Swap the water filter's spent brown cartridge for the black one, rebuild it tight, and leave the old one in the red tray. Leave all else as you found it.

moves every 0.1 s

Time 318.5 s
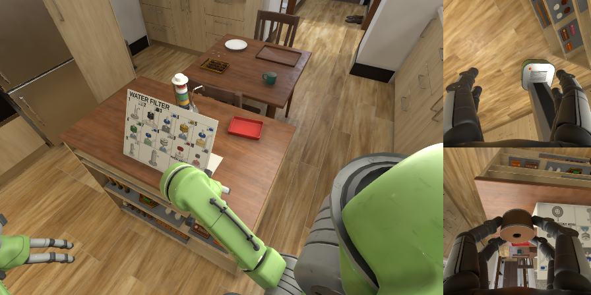C550 R493649329516589543406500534045t519470646i518531646m482526646r482475646e537632265 L388648278500600499588501547126t518574647i518426647m482426647r482574647e440612228 E472550

B495492502
B497496501
hold
hold
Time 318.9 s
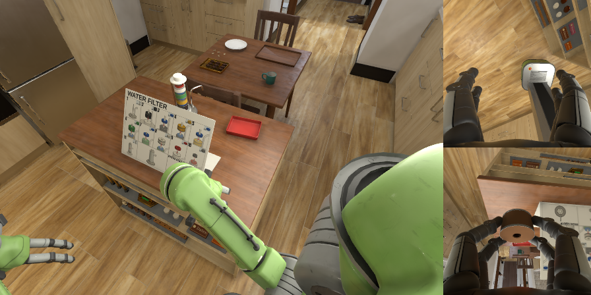C550 R493649329515589543406500534045t519470646i518531646m482526646r482475646e537631264 L388648278499600499588501547126t518574647i518426647m482426647r482574647e439612228 E472550

hold
hold
hold
hold
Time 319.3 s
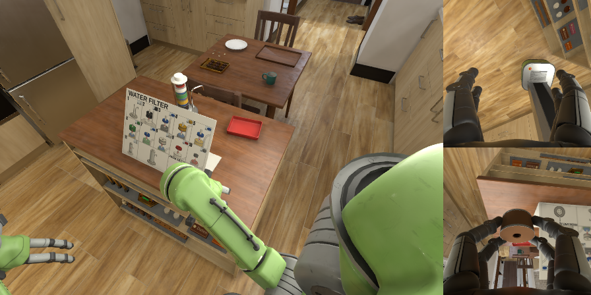C550 R493649329516589543406500534045t519470646i518531646m482526646r482475646e538631264 L388649278500600499588501547126t518574647i518426647m482426647r482574647e440612228 E472550

B500499500
B499491503
B497478509
B495464514
